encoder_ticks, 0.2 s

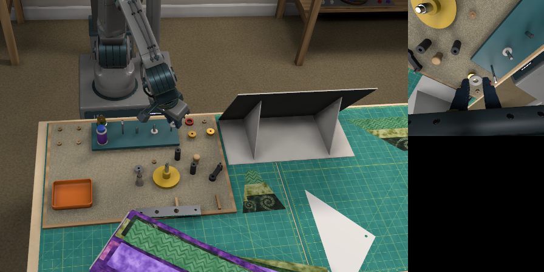R joints 3 10 20 109 14 69 59, 427 163 131, -20 24 -95, -74 -67 -1, 21. Torso joints 460. Base. Camera 1443 -17 1223, -65 18 -74, 16 98 9
2077,2167,2272,3287,2207,2838,2720,21,460,0,0,2048

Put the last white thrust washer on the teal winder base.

2136,2107,2237,3381,2214,2829,2618,20,460,0,0,2048
